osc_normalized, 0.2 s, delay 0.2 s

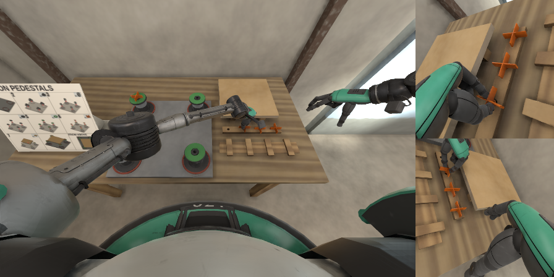R 463 -465 155, 0 0 -100, 71 70 0, 96, tips 15 -12 123, 24 106 124, 6 106 126, -10 40 66, -21 39 59. L 511 -186 26, 0 0 -100, -71 70 0, 1, tips 15 -34 124, 16 -56 126, 7 -45 63, -10 -42 56, -22 -42 51. Base. Head 0 55. Camera 96 0 577, 52 0 -85, 0 -100 0

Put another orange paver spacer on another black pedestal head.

[0.000, 0.000, 0.000, 0.000, 0.000, 0.000, -1.00, 0.000, 0.000, 0.000, 0.000, 0.000, 0.000, 0.000, 0.000, 0.000, 0.000, 0.000, 0.000, 0.000, 0.000, 0.000, -0.004, -0.001, 0.027, 0.000, 0.000, 0.000, 1.00, 0.000, 0.000, 0.000, 0.000, 0.000, 0.000, 0.000, 0.000, 0.000, 0.000, 0.000, 0.000, 0.000, 0.000, 0.000, 0.000, 0.000, 0.000, 0.000, 0.000]
